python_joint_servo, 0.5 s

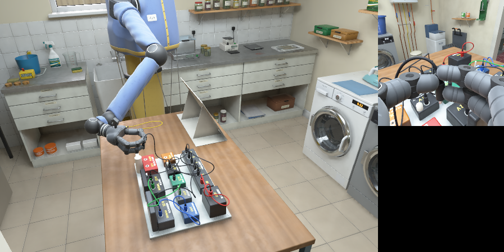R joints 72 6 121 71 -41 -109 10, 909 -640 203, 85 49 -18, 48 -87 -10, 1, tips 0 -14 159, 15 4 160, -15 13 161. Torso joints 947. Base. Camera 1840 -1127 871, -68 55 -50, 64 77 -3
arm.servo_j([1.254, 0.106, 2.118, 1.237, -0.708, -1.907, 0.167])
arm.gripper.move(0.001)
arm.move_thumb(0.000, -0.014, 0.159)
arm.move_index(0.015, 0.004, 0.160)
arm.move_middle(-0.015, 0.013, 0.161)
torso.move(0.947)
base.move(0.000, 0.000, 0.000)

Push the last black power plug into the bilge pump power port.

arm.servo_j([1.178, 0.123, 2.174, 1.154, -0.691, -1.879, 0.108])
arm.gripper.move(0.000)
arm.move_thumb(0.000, -0.002, 0.152)
arm.move_index(0.015, -0.004, 0.155)
arm.move_middle(-0.015, 0.002, 0.156)
